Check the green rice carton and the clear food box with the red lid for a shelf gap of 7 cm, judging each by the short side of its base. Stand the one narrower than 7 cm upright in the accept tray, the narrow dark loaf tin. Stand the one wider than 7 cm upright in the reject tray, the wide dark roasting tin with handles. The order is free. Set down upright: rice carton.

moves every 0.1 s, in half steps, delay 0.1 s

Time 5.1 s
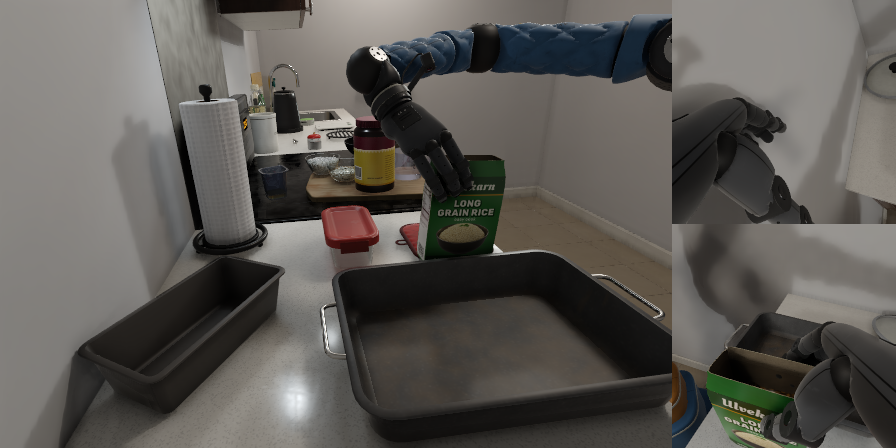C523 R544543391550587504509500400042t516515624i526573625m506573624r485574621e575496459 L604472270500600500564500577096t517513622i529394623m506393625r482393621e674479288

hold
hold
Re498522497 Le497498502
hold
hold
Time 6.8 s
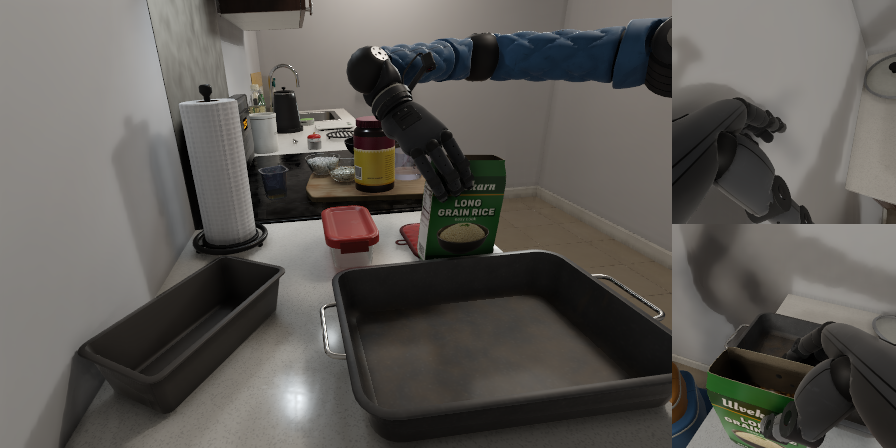C523 R544543391550587504509500400042t516515624i526573625m506573624r485574621e575501460 L604472270500600500564500577096t517513622i529394623m506393625r482393621e674479289

Rt504528494e494508495
Re494508495
Re496518495 Le500500503
hold
hold
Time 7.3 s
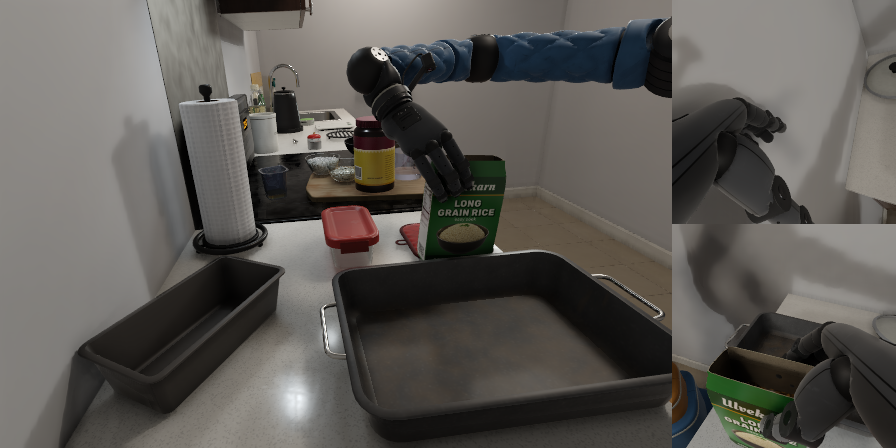C523 R544543391550587504509500400042t517515624i526573625m506573624r485573621e575501460 L604472270500600500564500577096t517513622i529394623m506393625r482393621e674479289

hold
hold
hold
R496474498
R486454495500506500500
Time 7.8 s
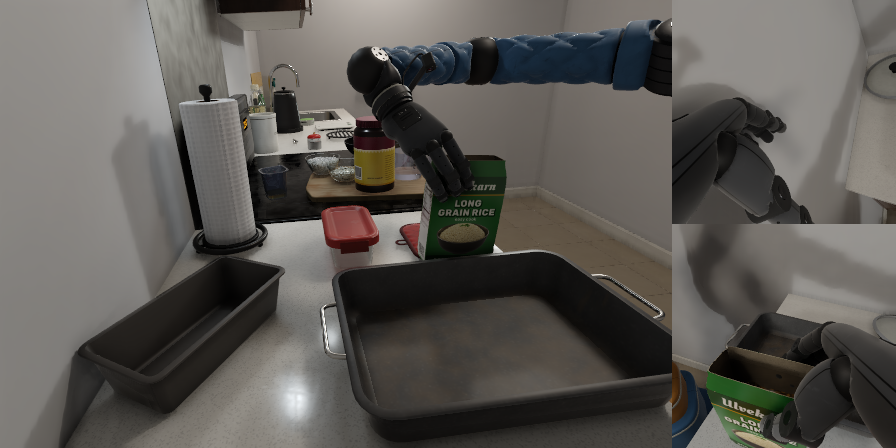C523 R544543391550587505509500400042t517515624i526573625m506573624r485573621e575503460 L604472270500600500564500577096t517513622i529394623m506393625r482393621e674479289

R471434491499520498500
R454424489500536497500
R436426488502548499500
R425438483500554500500
R421454481499558498500
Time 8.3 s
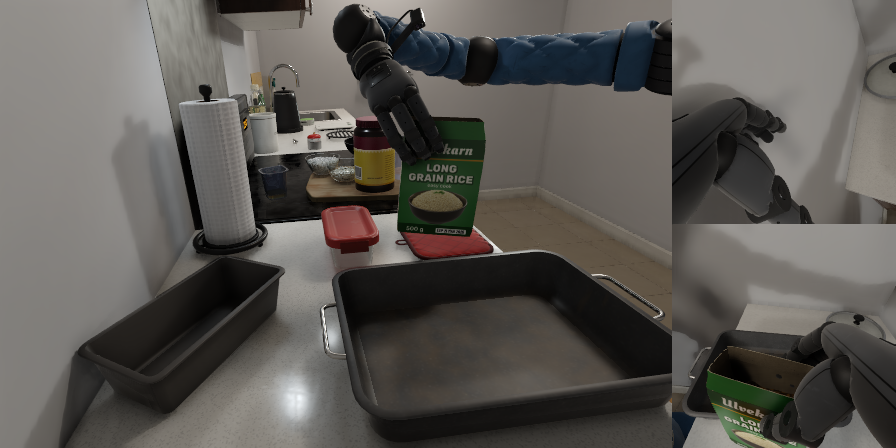C523 R531527387550586490479501402042t517515624i526573625m506573624r485573621e573503457 L604472270500600500564500577096t517513622i529394623m506393625r482393621e674479289

R421466481499558498500
R423474483500558500500
R426480485500558500500
R431486484498558501500
R431490484498558501500
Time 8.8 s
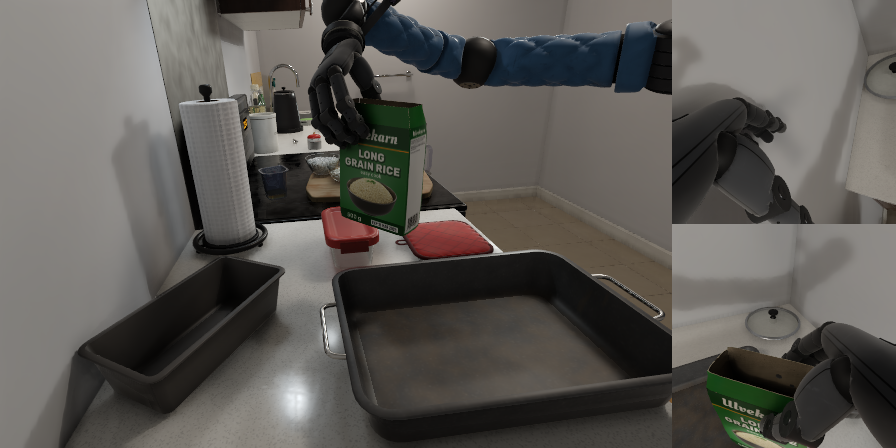C523 R509520381539585465431501427042t517515624i526573625m506573624r485573621e570503453 L604472270500600500564500577096t517513622i529394623m506393625r482393621e674479289

R433494483498558501500
R434494482497558500500
R436494480498558501500
R435494479498558501500
R432494478498558501500
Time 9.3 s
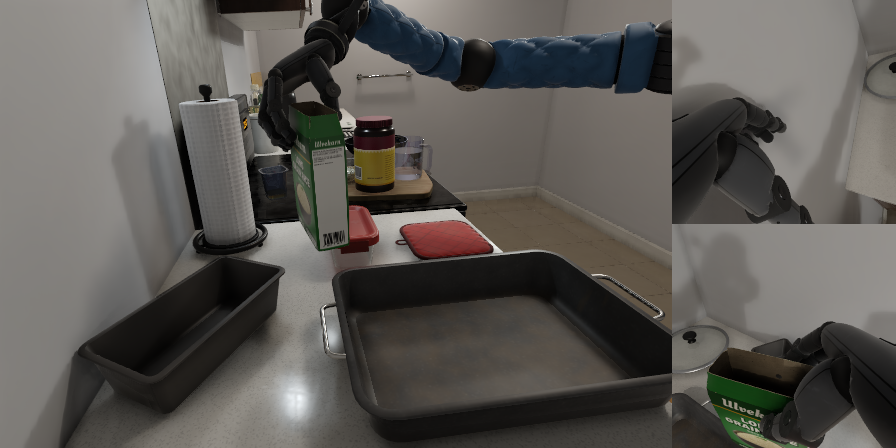C523 R489520376516584449404502473042t517515624i526573625m506573624r485573621e568504449 L604472270500600500564500577096t517513622i529394623m506393625r482393621e674479288

R429496475498558501500e477500442
R427500472500558503500e472496426
R424508472500556503500e473500410
R425524469500552503500e478504397
R430534470500548503500e484502387
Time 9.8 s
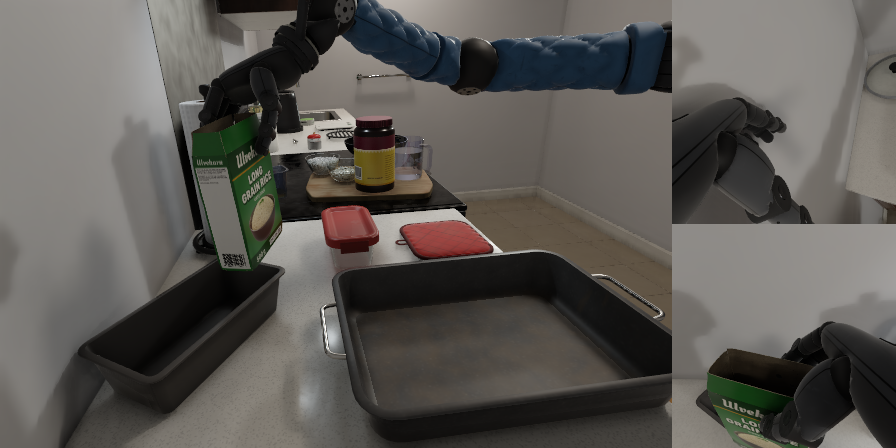C523 R464524368485584448405502531042t517515624i526573625m506573624r485573621e561504426 L604472270500600500564500577096t517513622i529394623m506393625r482393621e674479288

R451534477500532503500e491498407
R473526487500516503500
R492510499
R503498500
hold
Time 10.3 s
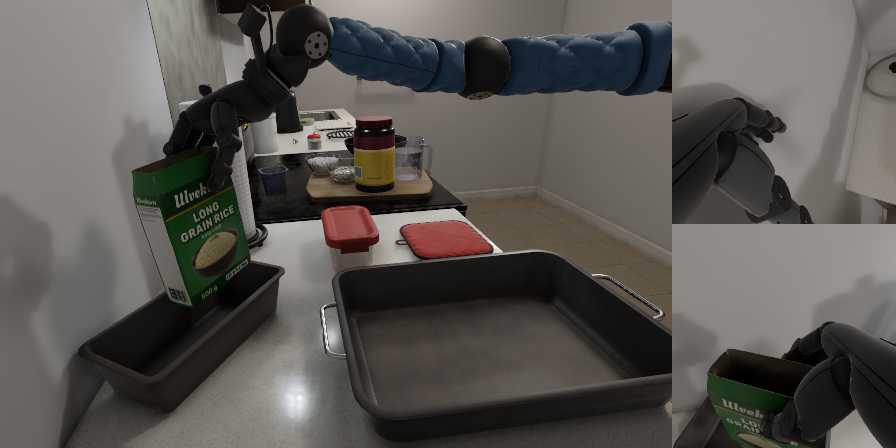C523 R456531364477583450411502545042t517515624i526573625m506573624r485573621e559504413 L604472270500600500564500577096t517513622i529394623m506393625r482393621e674479288

hold
hold
hold
hold
R510488503
hold
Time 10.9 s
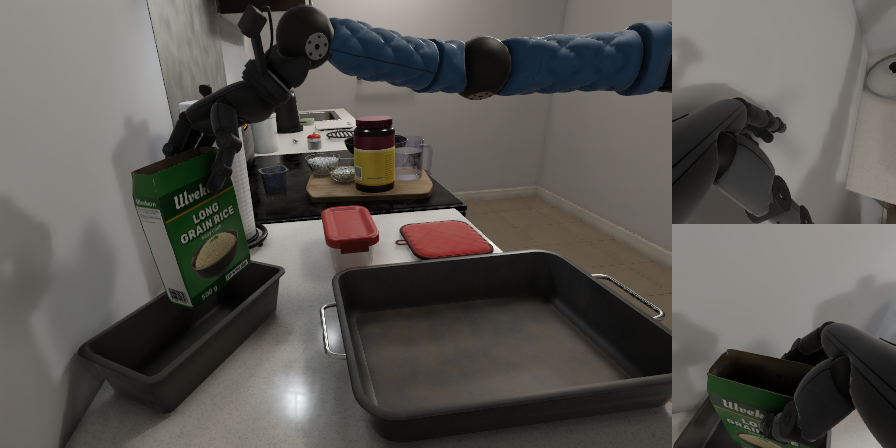C523 R456531364476584450411502545042t517515624i526573625m506573624r485573621e559504413 L604472270501600500564500577096t517513622i529394623m506393625r482393621e674479288

R508490501
hold
hold
R505510504497500502500
R506532505496500505500
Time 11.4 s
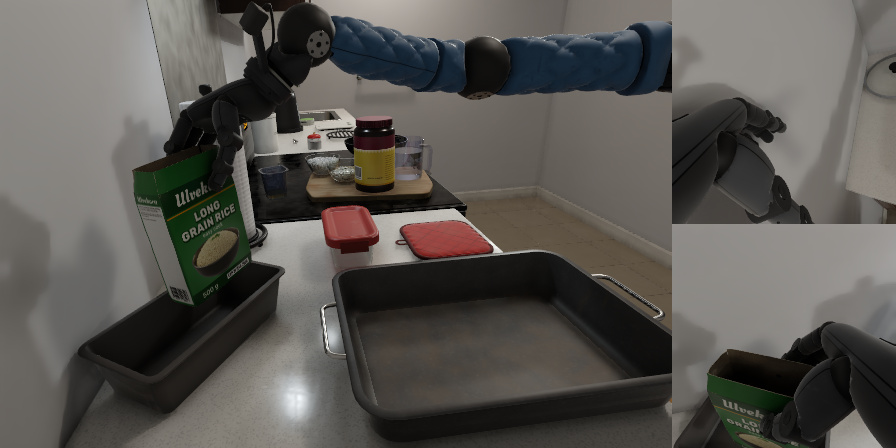C523 R456531364476583450411502545042t517515624i526573625m506573624r485573621e559504413 L604472270501600500564500577096t517513622i529394623m506393625r482393621e674479289

R506552508495500506500
R507562510493500508500
R509558508494500505500
R510546507495500504500
R508530504
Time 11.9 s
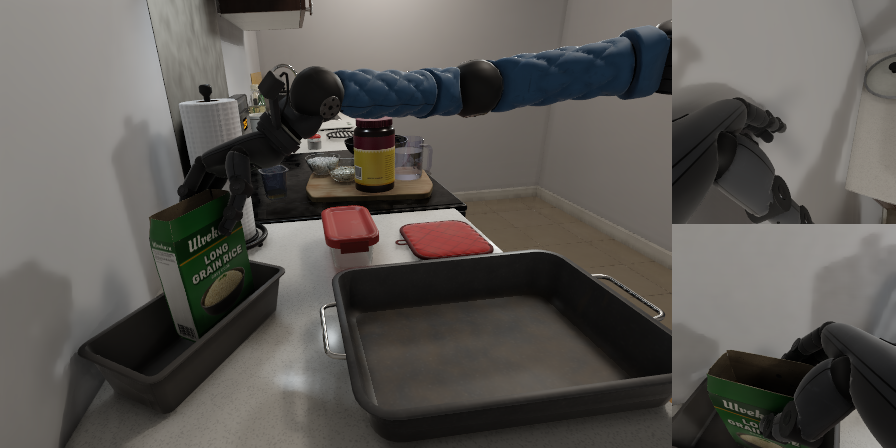C523 R456547365473580446411499545042t517515624i526573625m506573624r485573621e560513420 L603472270501600500564500577096t517513622i529394623m506393625r482393621e674479289

R507518502
R507504500
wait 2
Ri499484496r499498500
R506496501t502523496i500488498r499498500
Rt502520497i500495498m500497499r499498500
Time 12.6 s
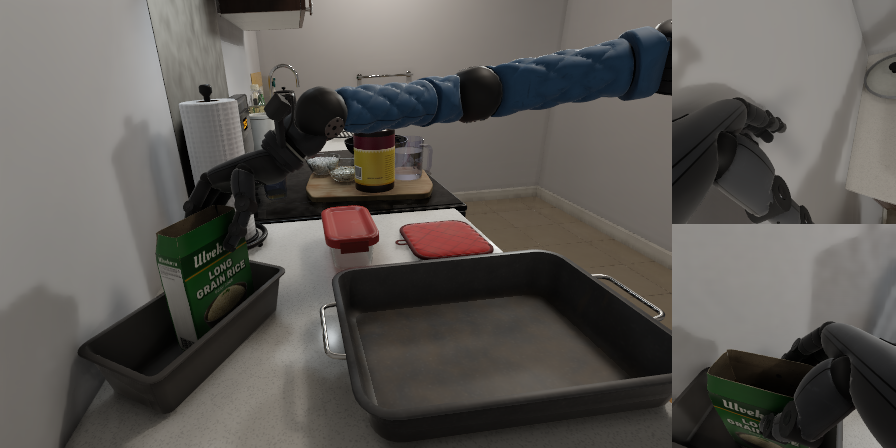C523 R457551366472579446411499545042t517515624i526573625m506573624r485573621e561515422 L604472270500600500564500577096t517513622i529394623m506393625r482393621e674479289

Rt501497502i503520498m500512500r498508500
Rt500471497i505544489m500532496r497522498
Rt498450484i505547486m500549487r496542491
Rt500454482i504538483m500545483r496545485
R503498500t500474486i502519489m500528486r497534485
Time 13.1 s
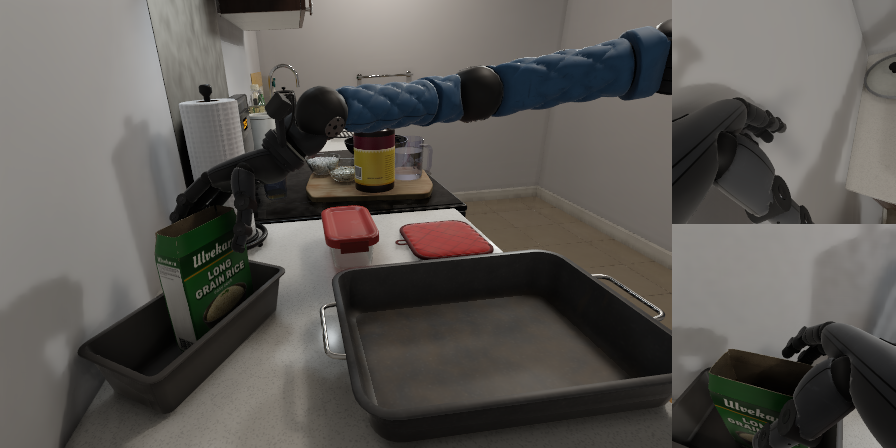C523 R457551366472579446411499545096t517491622i530610617m506602621r483595620e561515422 L604472270500600500564500577096t517513622i529394623m506393625r482393621e674479289

Rt501489491r498517490
Rr499508495
Rt500498497m500502499
Rt500499499m500501500
R507492502
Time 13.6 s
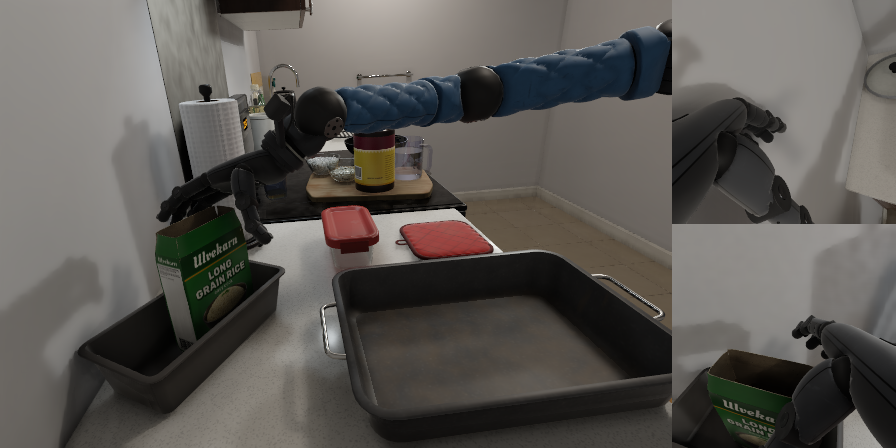C523 R457551366472579446411499545096t517464607i532629607m506631607r480631604e561515421 L604472270500600500564500577096t517513622i529394623m506393625r482393621e673479289

R511474512
R517452523
R523426538503498500500
R532416551506494498500t500503502i500497503m500496503r500496503
R550434565511486494500t500505503i499492507m500495504r501495505
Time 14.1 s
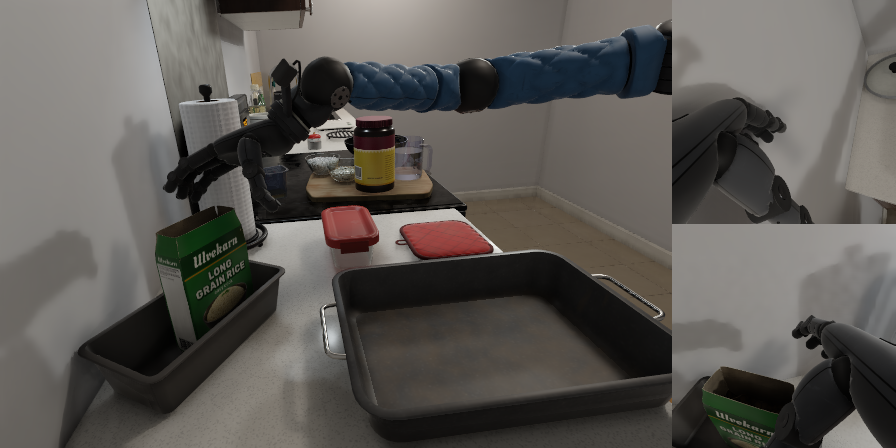C523 R460540372472580447410498544096t517463606i532629607m506631608r479631604e561512428 L604472270500600500564500577096t517513622i529394623m506393625r482393621e673479289

R565468574518480491500t500505503i499495504m500495504r501495505
R572506576524476492500t500504505i499495504m500495504r501495504
R575532574528472491500t500504505i500496503m500495504r501494504
R578544572531470492500t500504505m500496504
R577544570530468493500t499505503m500499500
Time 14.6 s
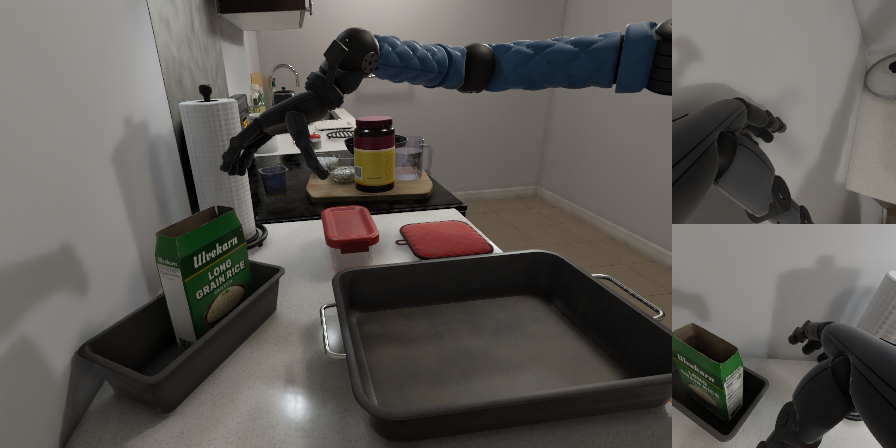C523 R478539392487591461403497525096t517470613i531621614m506623614r480622611e569506451 L604472270501600500564500577096t517513622i529394623m506393625r482393621e673479289

R577544570531470495500t499500500m500499501
R578546572530472497500t500502501i500498501m500498501e548476559
R577546570528474497500t500508504i500494503m500496502
R570540565523478498500t500500501i500499500m500500499
R558532552517484500500t500504502i500498501m500499500
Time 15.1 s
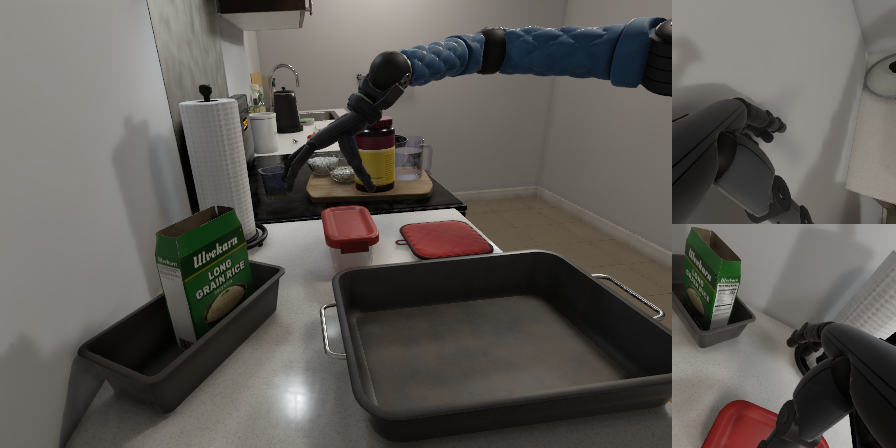C523 R498552412496599485400496498096t517476617i530616616m506620616r481621612e583498469 L604472270501600500564500577096t517513622i529394623m506393625r482393621e673479289

R541520535510490500500t500495497i500504498m500502500
R520508517504494499500t500496498
R508500504
R504498502
hold
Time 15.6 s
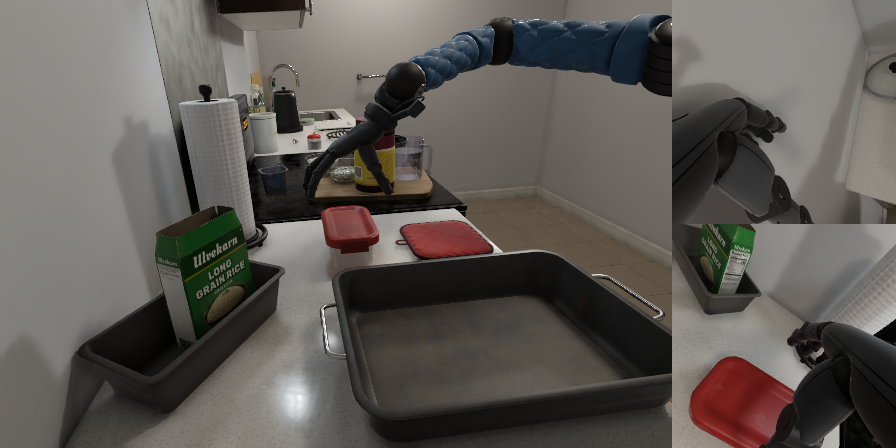C523 R505557419497600491401496490096t517474616i531620615m506621616r481621612e590494475 L604472270501600500564500577096t517513622i529394623m506393625r482393621e673479289

hold
hold
R500498500
hold
hold
R503496500
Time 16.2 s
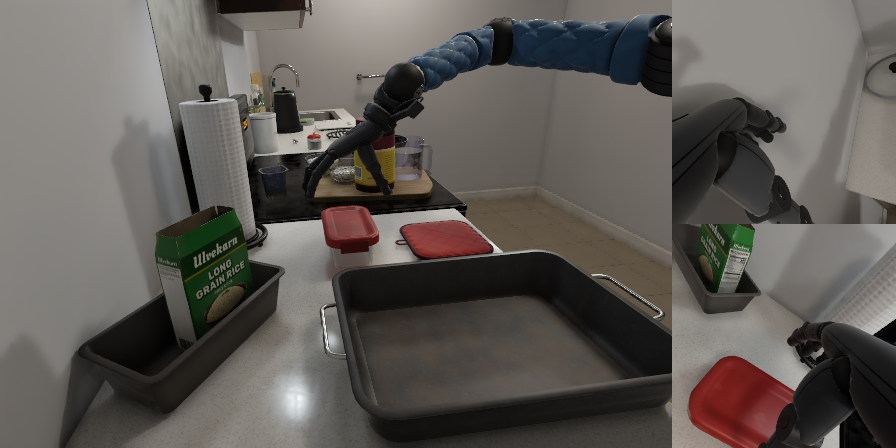C523 R504557419497600491401496491096t517474616i531620615m506621616r481621612e590494475 L604472270500600500564500577096t517513622i529394623m506393625r482393621e673479289

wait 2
R504508499
R503526498500502500500
R503544498
R503556498t500497498m500499500
R503552498t500502500i500496503m500494504r500496503
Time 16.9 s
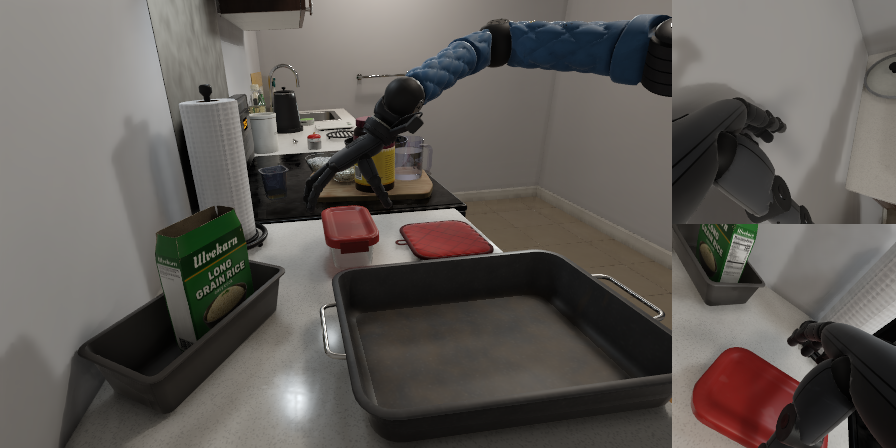C523 R504566418497600491400497491096t517473616i531620615m506621616r481621612e588495473 L604472270500600500564500577096t517513622i529394623m506393625r482393621e673479289

R503538498
R503520498t500505501i499495503r500496503
Rt500501500i500499500m500499500r500497502
Rt500508503i500495502m500497500
Rt500502501i500499501m500499501r500498501
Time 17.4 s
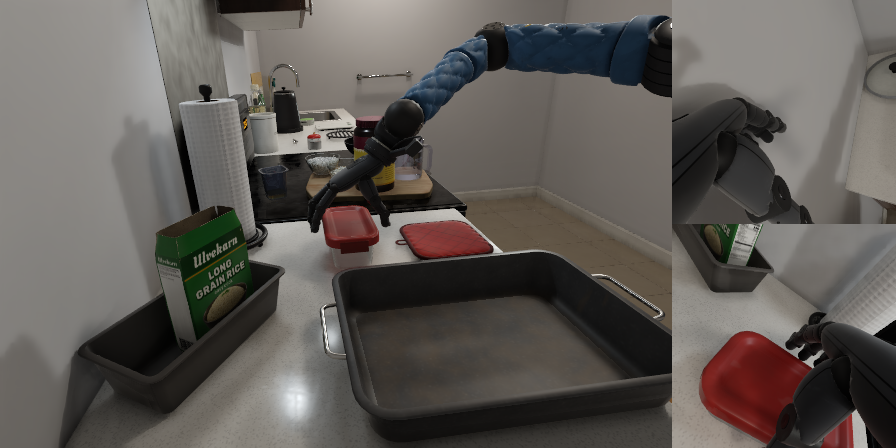C523 R504572418497600491400497491096t517478617i530615617m506616619r481616616e586496472 L604472270500600500564500577096t517513622i529394623m506393625r482393621e673479289

Rt500507504i499494505m500494504r501493504
Rt500509505i499492505m500490505r501489505
Rt500510505i499488506m500488504r501489504
Rt500505502i499486503m500489502r501490502
Rt500503501i500501500m500489501r501490501
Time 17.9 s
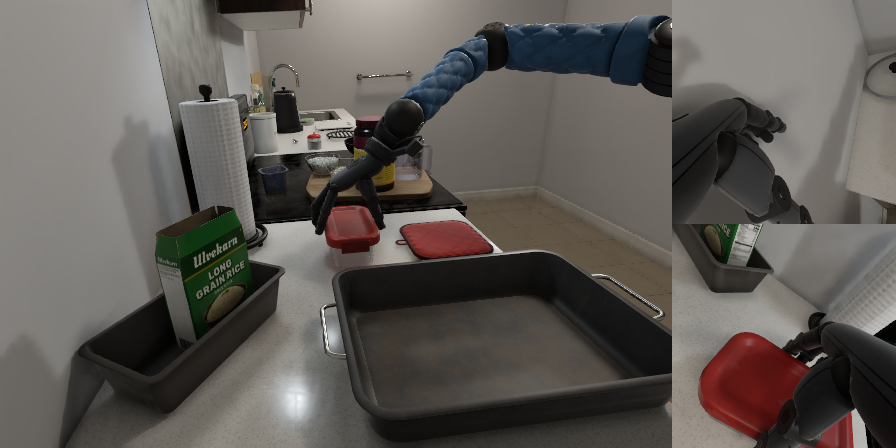C523 R504572418497600491400496491096t517488622i529606623m506604624r482604621e586496472 L604472270500600500564500577096t517513622i529394623m506393625r482393621e673479289

Rt500505502i500502500m500499500r500497500
Rt500522505i500497501m500499500r500499500
Rt501538505i499484504m500495501r500497501
R503498500t501543504i499480504m500489501r500494501
Ri499480504m500487501
